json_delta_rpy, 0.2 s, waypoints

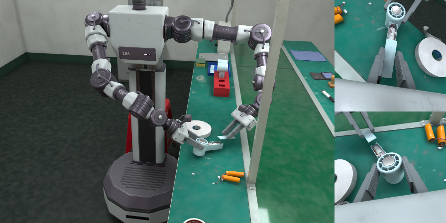R 459 341 802, -12 82 -56, 98 18 6, 51. L 390 438 806, 43 -67 -60, -84 -54 0, 24. Camera 1569 339 1562, -87 -11 -48, -13 99 1

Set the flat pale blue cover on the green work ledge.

{"right": {"position": {"x": -0.2, "y": 0.1, "z": 0.3}, "rotation": {"roll": 0.1, "pitch": 0.0, "yaw": 0.0}, "grip": 0.30}, "left": {"position": {"x": -4.2, "y": 0.5, "z": -2.6}, "rotation": {"roll": 0.6, "pitch": 0.3, "yaw": 2.5}, "grip": 0.00}}
